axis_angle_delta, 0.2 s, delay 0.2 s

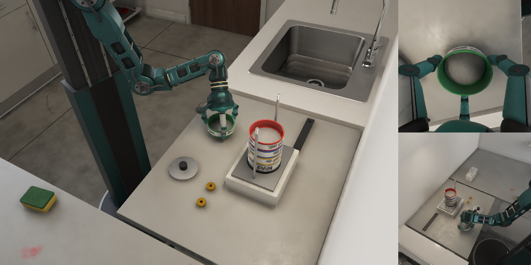R 361 232 40, 0 0 -100, -81 58 0, 96, tips 0 -57 153, 49 28 153, -48 28 153. Base. Camera 1045 -403 932, -56 43 -71, 66 75 -7

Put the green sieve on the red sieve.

position: 3.3 -1.8 7.6; rotation: 0.11 -0.08 0.99 5.7; gripper: 8.1; thumb: 0.0 0.8 0.0; index: -1.5 -0.8 -0.1; middle: 1.4 -0.8 -0.1
base: 0.0 0.0 0.0
